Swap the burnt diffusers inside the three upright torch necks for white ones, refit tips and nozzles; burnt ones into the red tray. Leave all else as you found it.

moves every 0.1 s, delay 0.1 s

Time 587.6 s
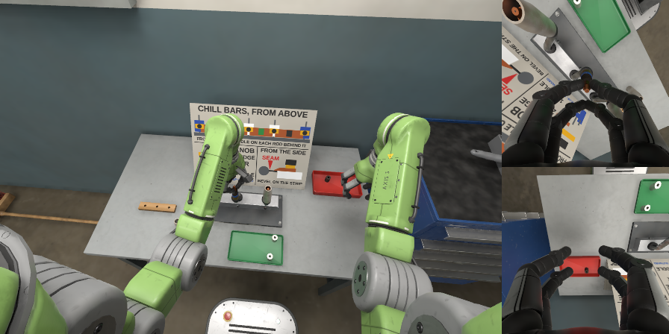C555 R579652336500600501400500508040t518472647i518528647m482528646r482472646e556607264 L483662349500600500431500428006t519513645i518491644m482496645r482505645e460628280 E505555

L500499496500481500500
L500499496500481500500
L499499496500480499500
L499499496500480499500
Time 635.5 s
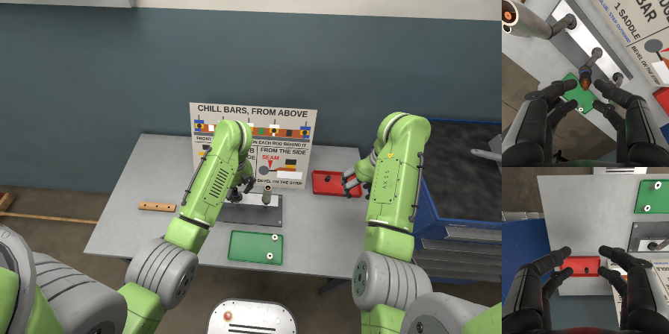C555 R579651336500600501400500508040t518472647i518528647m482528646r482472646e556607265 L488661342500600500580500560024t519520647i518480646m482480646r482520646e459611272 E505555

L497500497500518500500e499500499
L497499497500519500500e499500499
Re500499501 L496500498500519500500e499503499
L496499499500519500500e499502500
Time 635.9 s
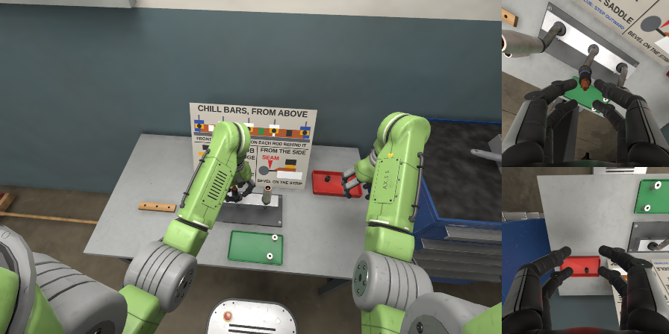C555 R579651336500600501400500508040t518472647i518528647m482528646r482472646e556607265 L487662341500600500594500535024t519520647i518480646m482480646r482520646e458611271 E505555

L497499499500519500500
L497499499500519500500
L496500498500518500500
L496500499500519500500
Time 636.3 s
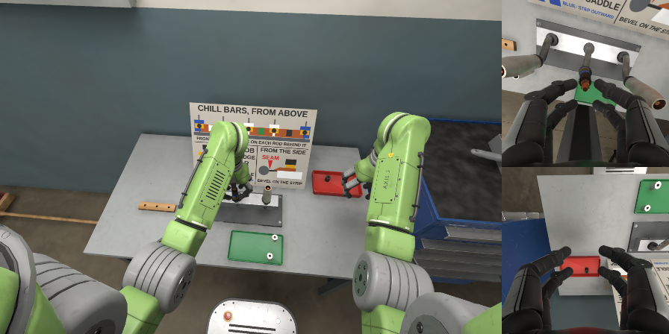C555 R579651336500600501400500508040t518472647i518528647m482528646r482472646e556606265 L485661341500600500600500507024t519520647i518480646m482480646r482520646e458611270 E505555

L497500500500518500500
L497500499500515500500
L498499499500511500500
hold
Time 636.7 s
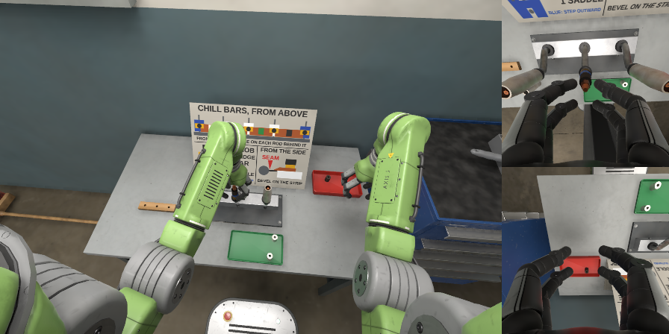C555 R579651336500600501400500508040t518472647i518528647m482528646r482472646e556606265 L484662341500600500598500480024t519520647i518480646m482480646r482520646e457610270 E505555

hold
L499500499501500500500
hold
L499500499500500500500
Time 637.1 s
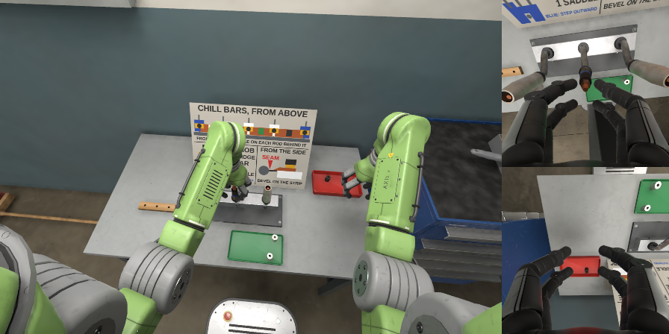C555 R579651336500600501400500508040t518472647i518528647m482528646r482472646e556606265 L484661342500600500597500476024t519520647i518480646m482480646r482520646e457610270 E505555

hold
hold
hold
L499499498t500497500i500502501m500502501r500498501
Lt500496500i500504501m500504501r500496501
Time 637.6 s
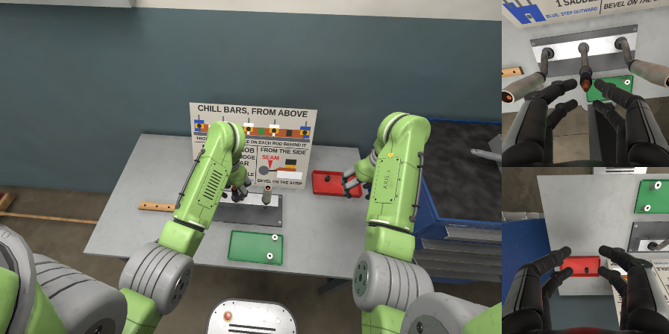C555 R579651336500600501400500508040t518472647i518528647m482528646r482472646e556606265 L483662342500600500597500476024t519520647i518480646m482480646r482520646e457610270 E505555

L499499498t500498500i500501500m500502500r500498500
Lt500494498i500508497m500508497r500492497
Lt500499500i500502500m500501500r500499500
Lt500498500m500502500r500498500
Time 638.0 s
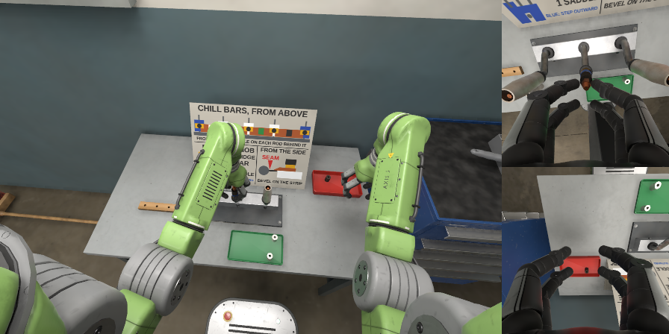C555 R579651336500600501400500508040t518472647i518528647m482528646r482472646e556606265 L483661341500600500597500476014t519515646i518485645m482486646r482514646e457610269 E505555

Lt500501500i500502501m500503501r500497501
Li500504500
Li500505500m500504500r500495500
Li500501500m500505500r500495500
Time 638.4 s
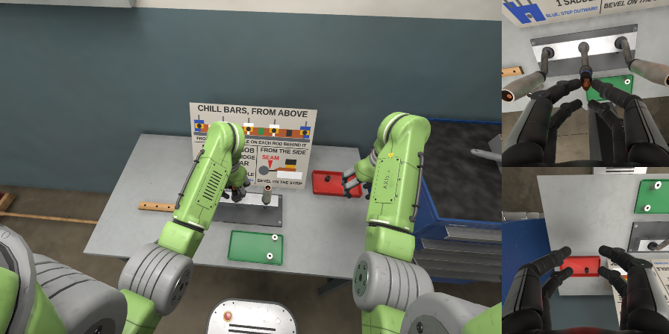C555 R579651336500600501400500508040t518472647i518528647m482528646r482472646e556606265 L483661341500600500597500476013t519516646i518487647m482488647r482512647e457610269 E505555

Lt500501500m500505500r500495500
Lm500505500r500495500
Lt500499500i500504499m500502499r500498499
Lt500494498i500510496m500507496r500493496
Lt500490496i500516493m500513493r500487493
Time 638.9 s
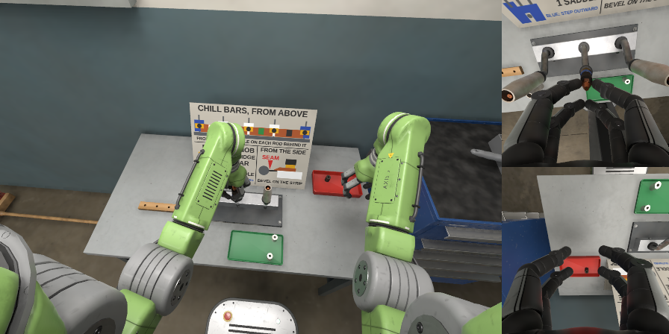C555 R579651336500600501400500508040t518472647i518528647m482528646r482472646e556606265 L483661341500600500597500476013t519516646i518487647m482493647r482507647e457610269 E505555

Lt500490496i500517492m500515492r500485492
Lm500514493
Lr500486493
L501498498
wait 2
L502499498500496500500
L503499498500492500500
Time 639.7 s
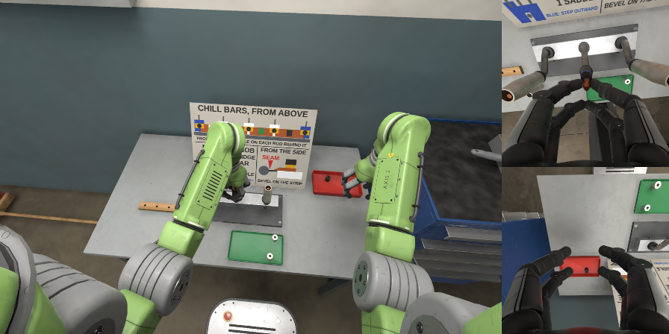C555 R579651336500600501400500508040t518472647i518528647m482528646r482472646e556606264 L483662341500600500597500476009t519514645i518489646m482494645r482505645e457610269 E505555

L504499498500487500500
L504499498500483500500
L505498498500481499500
L505499498501481499500
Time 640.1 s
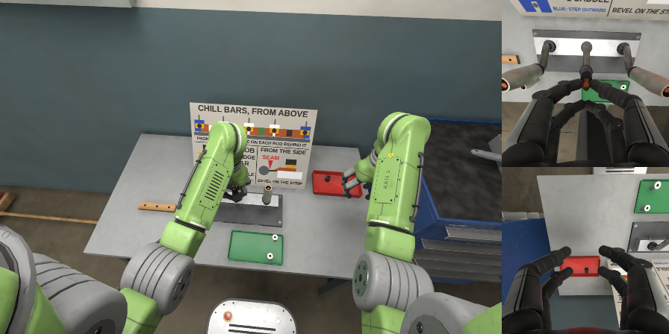C555 R579651336500600501400500508040t518472647i518528647m482528646r482472646e556606265 L484662341499600500600501495009t519513645i518489646m482494645r482505645e458611270 E505555

L505499498501481500500
L505499498500481500500
L505498499500481500500
L505498499500481500500
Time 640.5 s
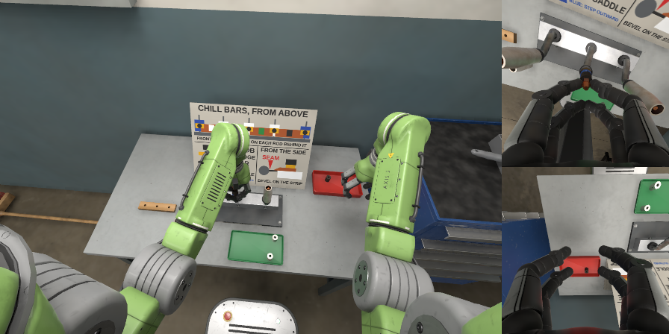C555 R579651336500600501400500508040t518472647i518528647m482528646r482472646e556606265 L486662341500600501597500523009t519513645i518488646m482494645r482505645e458612270 E505555

L505498499500481500500
L505498499500481499500
L504498500500480499500
L504498500500480500500
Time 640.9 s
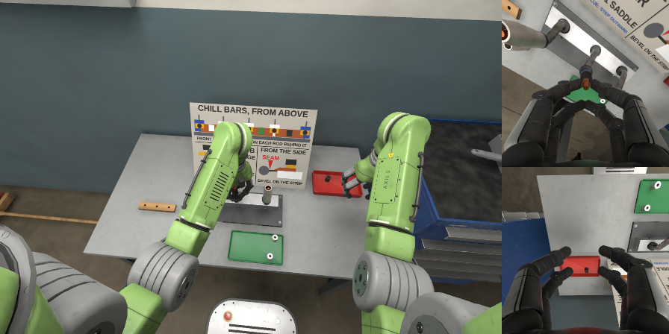C555 R579651336500600501400500508040t518472647i518528647m482528646r482472646e556606264 L487662341500600500587500550009t519513645i518488646m482494645r482505645e459614271 E505555

L504499500500481500500
L504498501500481500500
L504498501500481500500
L504498501501481500500
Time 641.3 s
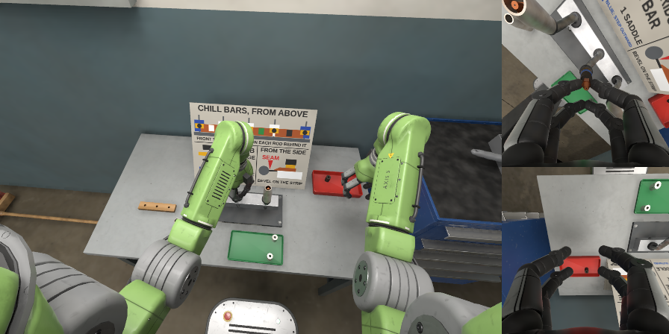C555 R579651336500600501400500508040t518472647i518528647m482528646r482472646e556606264 L488661342499600500568501573009t519513646i518489646m482494645r482505645e460615273 E505555

L503498501501481500500
L503498501500481500500
L503498501500481500500
L502498502500480500500
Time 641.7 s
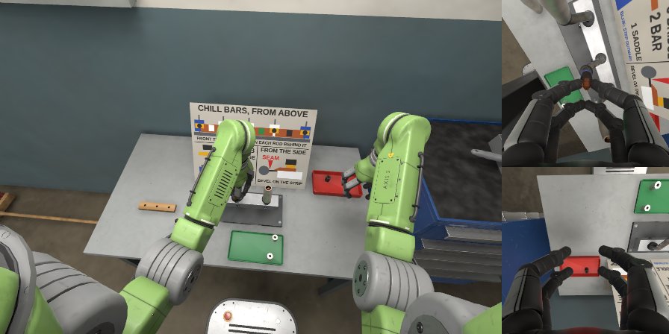C555 R579651336500600501400500508040t518472647i518528647m482528646r482472646e556606264 L489661343499600500545501589009t519514646i518489646m482494645r482505645e460616274 E505555

L502498502500480500500
L502498502501481500500
L502498502501481500500
L502498502500481500500
